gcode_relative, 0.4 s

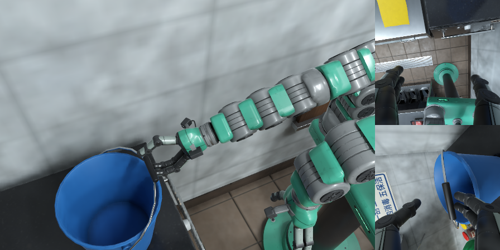R 843 -14 1189, 92 4 -39, -39 10 -91, 64, tips 0 -41 146, 12 40 146, -12 40 146. L 559 214 1161, 0 0 -100, 0 -100 0, 126, tips 0 75 145, 12 -74 147, -12 -74 147. Camera 890 464 1949, -17 -59 -79, -97 23 4

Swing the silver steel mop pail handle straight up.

T1 G91 G1 X8.1 Y2.5 Z13.3 A0.2 B-0.7 C0.0 S64.0
